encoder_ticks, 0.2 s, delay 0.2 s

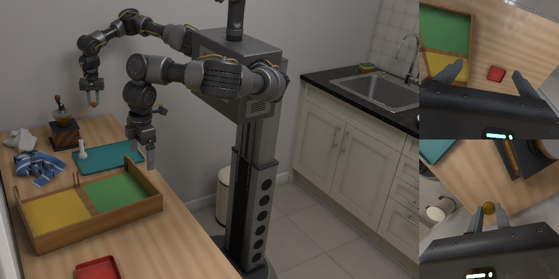R joints 108 71 -128 91 -70 6 -139, 432 -587 157, 0 0 -100, 92 -39 -1, 26. L joints 113 29 -105 98 -84 20 157, 538 233 327, 0 0 -100, 0 100 0, 110. Torso joints 888. Base. Camera 970 1255 1010, -48 -73 -49, -85 53 5
3282,2861,592,3080,1254,2113,472,26,3338,2383,848,3164,1097,2270,3834,110,888,0,0,2048

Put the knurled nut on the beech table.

3049,2827,648,3007,1421,2075,475,0,3340,2383,848,3164,1095,2272,3834,110,886,0,0,2048
